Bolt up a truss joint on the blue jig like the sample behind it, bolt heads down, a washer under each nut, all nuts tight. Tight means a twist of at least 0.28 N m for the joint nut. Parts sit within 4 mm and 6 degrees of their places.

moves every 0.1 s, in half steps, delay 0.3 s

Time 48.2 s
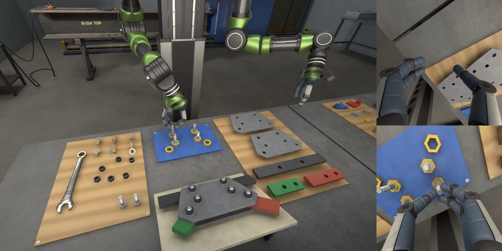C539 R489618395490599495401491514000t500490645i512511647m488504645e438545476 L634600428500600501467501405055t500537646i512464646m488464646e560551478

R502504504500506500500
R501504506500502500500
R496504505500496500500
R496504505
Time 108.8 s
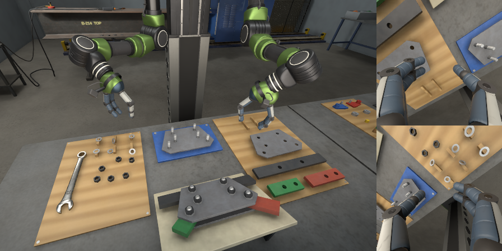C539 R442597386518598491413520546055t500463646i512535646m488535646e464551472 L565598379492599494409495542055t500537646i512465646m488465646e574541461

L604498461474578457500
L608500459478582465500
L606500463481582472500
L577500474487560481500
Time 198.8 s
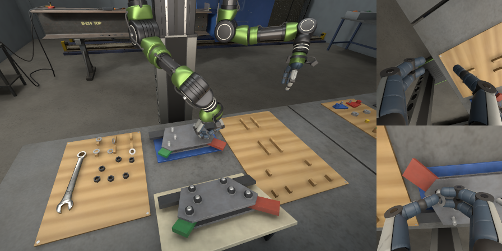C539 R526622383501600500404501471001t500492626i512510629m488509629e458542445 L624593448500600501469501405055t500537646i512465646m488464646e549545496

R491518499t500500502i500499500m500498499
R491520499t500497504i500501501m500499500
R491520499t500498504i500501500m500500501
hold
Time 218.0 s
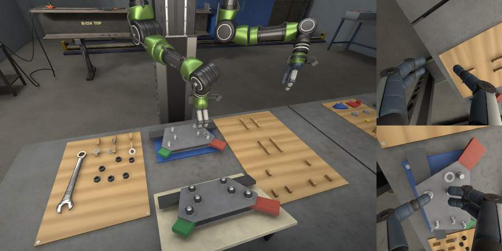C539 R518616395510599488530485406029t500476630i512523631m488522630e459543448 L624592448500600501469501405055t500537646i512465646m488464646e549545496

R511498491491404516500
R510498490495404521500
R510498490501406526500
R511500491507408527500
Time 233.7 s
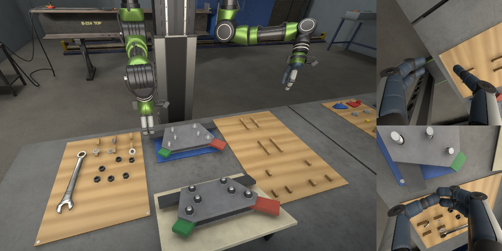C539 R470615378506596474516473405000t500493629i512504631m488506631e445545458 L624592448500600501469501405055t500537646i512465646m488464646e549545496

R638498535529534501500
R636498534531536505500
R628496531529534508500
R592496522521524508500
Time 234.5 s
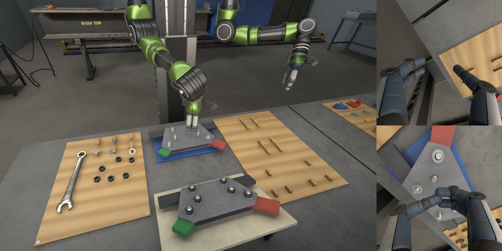C539 R512615389500600498480498402000t500496627i512502630m488504629e459541442 L624593448500600501469501405055t500537646i512465646m488464646e549545496

hold
R459500492492490494500i500496498
R420498484484480491500t500499499i500502499m500502500
R385498479477472488500t500488502i500513501m500512502
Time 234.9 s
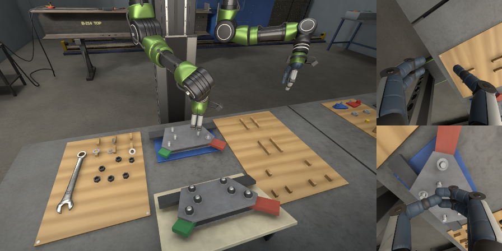C539 R515615389500600500477500403000t500496627i512502630m488504629e461541441 L624592448500600501469501405055t500537646i512465646m488464646e549545496

R370498475473468490500t500481502i500520501m500519502
R365500475472466495500t500482502i500518501m500517501
R365500472473466500500
R366498470475466507500t500496500i500505500
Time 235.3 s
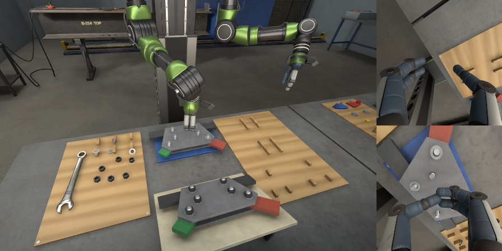C539 R503615386505600492487493401003t500489628i512509630m488510630e453544448 L624593448500600501469501405055t500537646i512465646m488464646e549545496

R366498470477466511500
R366498470482468514500
R366500470488468516500
R366500470494468518500
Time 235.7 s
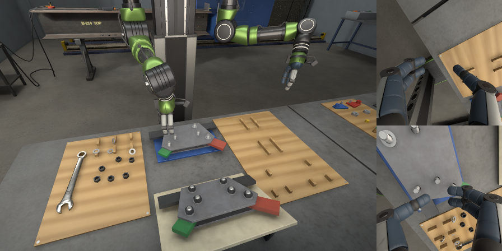C539 R485615382509598480503480402030t500475629i512523630m488523630e447545455 L624592448500600501469501405055t500537646i512465646m488464646e549545496

R365500469499468519500
R365500469505468521500
R364500466510468520500
R362500465517466517500
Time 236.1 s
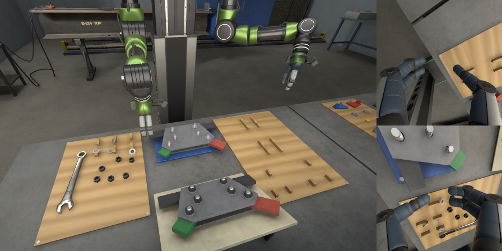C539 R461615376506596474524473407031t500475629i512524631m488524630e445545458 L624592448500600501469501405055t500537646i512465646m488464646e549545496

R362498465521466515500
R363500468525466513500
R371506471527468510500
R398522478526474504500
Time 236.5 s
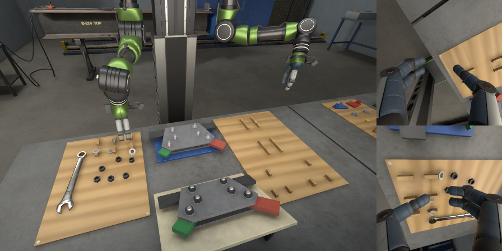C539 R442615372502598479540480411031t500475629i512524631m488524630e444545453 L624592448500600501469501405055t500537646i512465646m488464646e549545496

R429538486523482502500
R461534492517490500500
R482520497
hold
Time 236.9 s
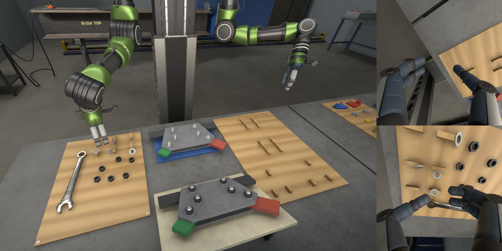C539 R422616367500600493556494417031t500475629i512524631m488524630e441542441 L624592448500600501469501405055t500537646i512465646m488464646e549545496

hold
hold
hold
R497516500499500502500
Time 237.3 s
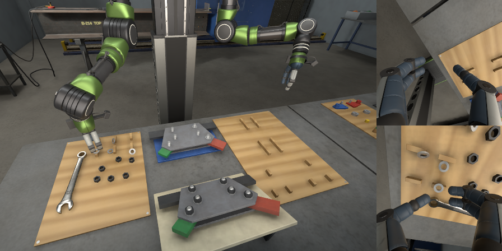C539 R418621366500600501560500420031t500475629i512524631m488524630e439540434 L624592448500600501469501405055t500537646i512465646m488464646e549545496

R496532502
R495542504
R495542504
R495536504
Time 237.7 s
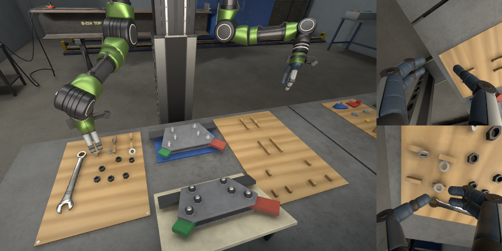C539 R418621366500600501560500420031t500475629i512524631m488524630e439540434 L624592448500600501469501405055t500537646i512465646m488464646e549545496

R498530503
R499518502
hold
hold
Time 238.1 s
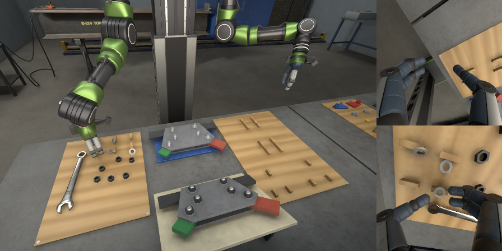C539 R417628366500600501560501420031t500475629i512524631m488524630e439539431 L624592448500600501469501405055t500537646i512465646m488464646e549545496

hold
hold
Rt500505500i500495500m500495500
hold
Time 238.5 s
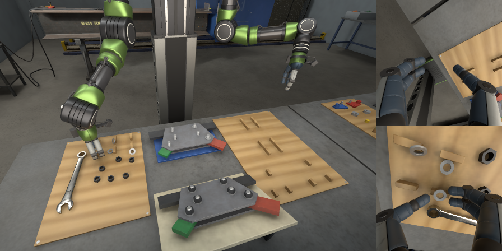C539 R417630366500600500560501420031t500475629i512524631m488524630e438539430 L624592448500600501469501405055t500537646i512465646m488464646e549545496

Rt500505500i500495500
Rt500505500i500495500m500501500
Rt500505500i500495500
Rt500499500i500495500
Rt500499500i500495500
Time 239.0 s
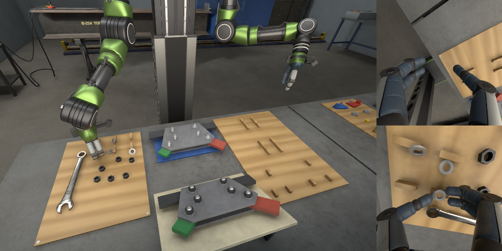C539 R417630366500600500560500420022t500480629i512519631m488522631e439539430 L624592448500600501469501405055t500537646i512465646m488464646e549545496

Ri500495500
R499496502i500495500
R499488502i500495500
R498480503i500495500
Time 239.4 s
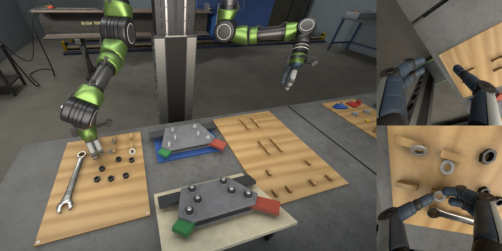C539 R417630367500600500560501420020t500481630i512513631m488523631e438539430 L624592448500600501469501405055t500537646i512465646m488464646e549545496

R499474502i500498500
R499478502t500504498i500499499m500497499
Rt500504500i500497500m500496500
Rt500505500m500495500
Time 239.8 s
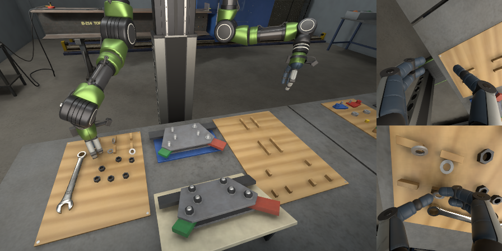C539 R417628367500600500560501420017t500481630i512507631m488523631e439539431 L624592448500600501469501405055t500537646i512465646m488464646e549545496

R500496503t500504501m500495500
Rt500505500i500499500m500495500
Rt500505500m500495500
Rt500505500m500495500
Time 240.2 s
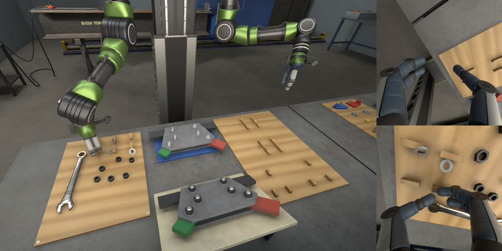C539 R417626366500600500560500420008t500486629i512504631m488518631e439539432 L624592448500600501469501405055t500537646i512465646m488464646e549545496

R500480503497500500500t500505500m500495500
R505446504492502501500t500504500m500495500
R527428510484508501500m500495500
R560434519480516500500m500495500
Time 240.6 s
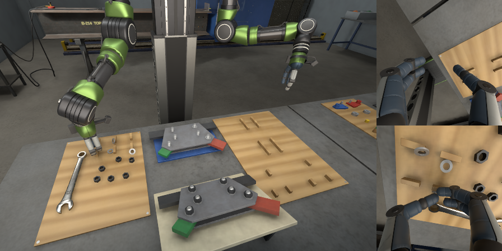C539 R417626366500600500560501420000t500491629i512504631m488513631e439540432 L624592448500600501469501405055t500537646i512465646m488464646e549545496

R595454529475524497500m500495500
R620476532473530493500t500502499i500498499m500499499
R632490536473534490500t500505497i500496498m500498498
R635498535477534488500t500507495i500495497m500497497
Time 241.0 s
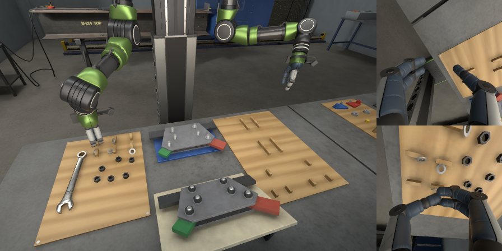C539 R422617368499600492556494417000t500494630i512504631m488507631e441542440 L624592448500600501469501405055t500537646i512465646m488464646e549545496

R636502536482534484500t500507496i500495497m500496498
R635500535487534481500
R635500535492534480500t500505497
R635498535500534480500t500503498i500496498m500498499
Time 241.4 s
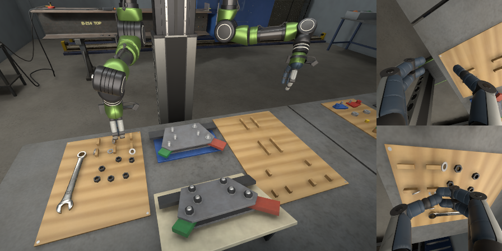C539 R445615373500597477538478410000t500497628i512503630m488505629e444545455 L624592448500600501469501405055t500537646i512465646m488464646e549545496

R636498534506532482500
R634498532510532483500
R634500530516534484500
R635502528523534489500
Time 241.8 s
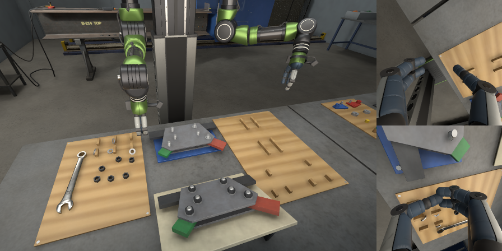C539 R464615377504596474520473406000t500497628i512503630m488505629e445545459 L624592448500600501469501405055t500537646i512465646m488464646e549545496

R636502526526534494500
R638500530528534498500
R638498530530536502500
R637498532530536507500
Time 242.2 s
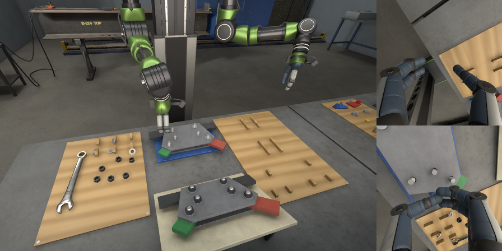C539 R488615383506598482499482402000t500497628i512503630m488505629e449545453 L624592448500600501469501405055t500537646i512465646m488464646e549545496

R613498527526530509500
R575500519
hold
hold
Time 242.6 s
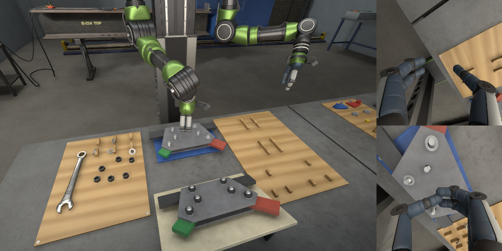C539 R507615387501600495483495402000t500497628i512503630m488505629e455543445 L624592448500600501469501405055t500537646i512465646m488464646e549545496

hold
R499498502
hold
hold
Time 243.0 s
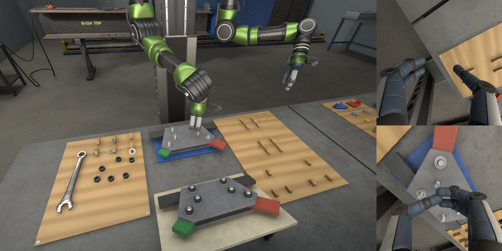C539 R513615389499600500477500403000t500497628i512503630m488505629e461541440 L624593448500600501469501405055t500537646i512465646m488464646e549545496

hold
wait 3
R462498495500528500500i500497498m500499499
R426498486500556500500t500496499i500503499m500504500
R397498482500580500500t500485501i500514500m500513501
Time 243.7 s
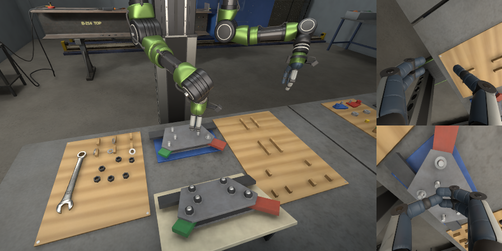C539 R514615389499600500477500403000t500497628i512503630m488505629e461541440 L624592448500600501469501405055t500537646i512465646m488464646e549545496

R386496480498588499500t500480502i500519501m500517502
R382498482498592499500t500483501i500517501m500514501
R382498482500592500500t500491500
R385498482500594500500i500504500
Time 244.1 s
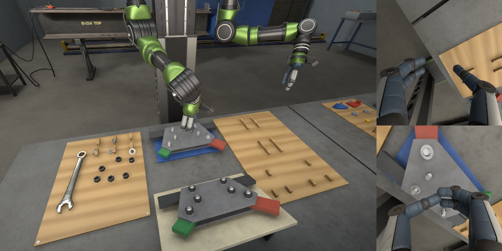C539 R505615387499600501455500410000t500492628i512507630m488510629e455542444 L624593448500600501469501405055t500537646i512465646m488464646e549545496

R384498480500592500500
R385500479499592502500m500501500
R384498476499592502500
R385496472499592502500
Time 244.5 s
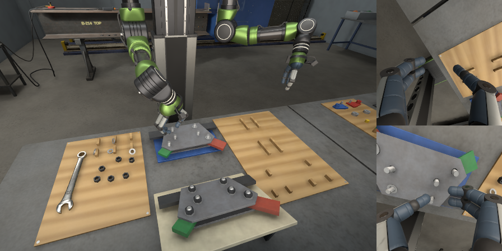C539 R487615383500600501418501443030t500476629i512524631m488523630e447545454 L624592448500600501469501405055t500537646i512465646m488464646e549545496

R385494469499592502500
R382494472499592502500
R383494475499594502500
R382496479499594502500
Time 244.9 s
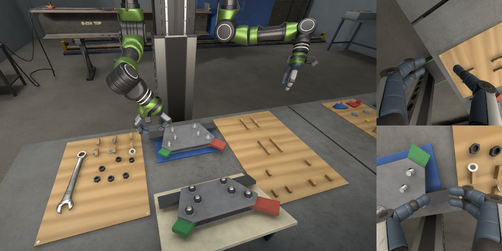C539 R469615379501600501400501491031t500475629i512524631m488524630e444545462 L624592448500600501469501405055t500537646i512465646m488464646e549545496

R382498479498592503500
R383504478498592503500
R389514479499588502500
R413536484499570502500
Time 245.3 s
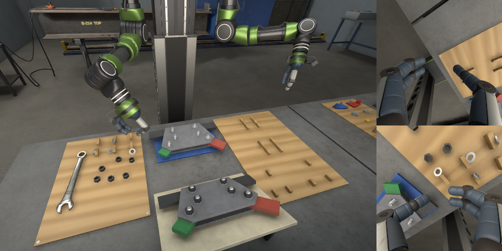C539 R448614374501600501412501547031t500475629i512524631m488524630e444545467 L624592448500600501469501405055t500537646i512465646m488464646e549545496

R440554491499548502500
R467548498
R484530501500512503500
hold
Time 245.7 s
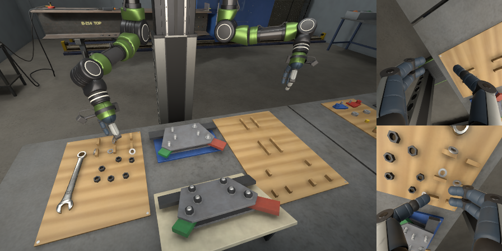C539 R432617371501600500441501581031t500475629i512524631m488524630e444545466 L624592448500600501469501405055t500537646i512465646m488464646e550545496

R497504500499502502500
R499500502
hold
R499500502500496500500
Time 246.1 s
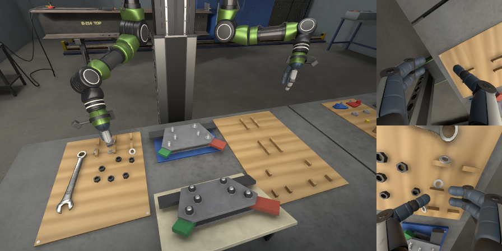C539 R429622371500600500447500585031t500475629i512524631m488524630e444545466 L624592448500600501469501405055t500537646i512465646m488464646e549545496

R500500497502472501500
R499502494503444502500
R500502493504422505500
R502504494504410505500
